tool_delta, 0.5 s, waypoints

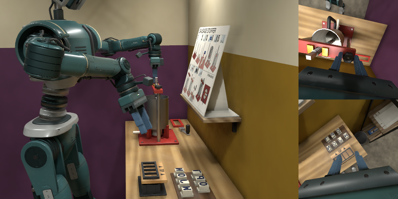R -15 300 1024, 40 91 -13, -32 0 -95, 40. L 27 243 1694, 1 100 0, -4 1 100, 35. Base. Camera 1326, 0 20 98, 100 1 0

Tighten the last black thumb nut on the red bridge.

L500500500500500500490 B500500500
